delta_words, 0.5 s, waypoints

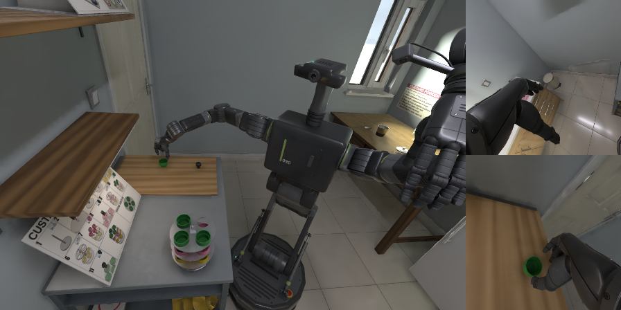R -334 702 984, 0 100 0, -83 0 55, 40, tips 15 9 124, 15 84 126, 6 43 74, -10 40 66, -22 39 59. L 317 203 275, 0 100 -1, 56 0 83, 96, tips 15 12 123, 21 -106 124, 4 -106 125, -13 -107 122, -28 -104 102. Base. Camera 783, 5 56 83, 100 -9 0

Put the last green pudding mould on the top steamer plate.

R left 1 down 21 cw 1 open 1t500500500i500500500m500501499r500500500l500500500 L right 0 tipaway 0 B500500500
